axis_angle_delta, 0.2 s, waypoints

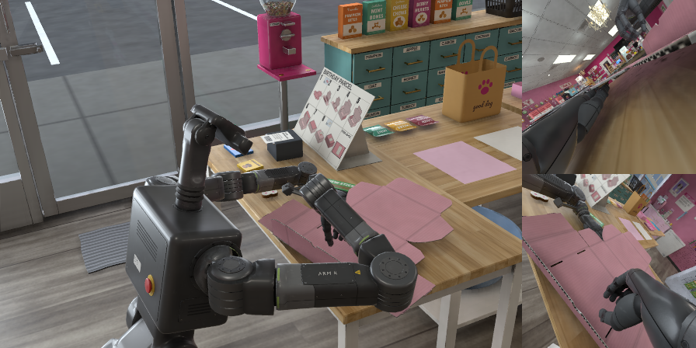R 474 -25 863, 0 0 -100, 89 45 0, 21, tips 15 29 125, 21 64 126, 4 65 125, -12 64 122, -27 67 109. L 665 203 726, 10 -56 -82, -14 81 -57, 29, tips 56 -104 74, 27 -144 97, 4 -152 103, -17 -142 101, -40 -123 85. Base. Camera -290 -1135 1738, 40 80 -45, 88 -47 -5

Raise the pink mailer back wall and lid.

right position: 1.3 -0.6 -0.2; rotation: 0.02 -0.02 1.00 7.5; gripper: 1.3; thumb: 0.0 0.4 0.0; index: 0.0 -0.6 0.0; middle: 0.0 -0.5 0.0; ring: 0.0 -0.6 0.0; little: 0.0 -0.4 0.0
left position: 0.0 0.0 0.0; gripper: 3.0; thumb: 0.0 0.0 0.0; index: 0.0 0.0 0.0; middle: 0.0 -0.1 0.0; ring: -0.1 -0.3 -0.4; little: 0.0 0.0 0.0
base: 0.0 0.0 0.0
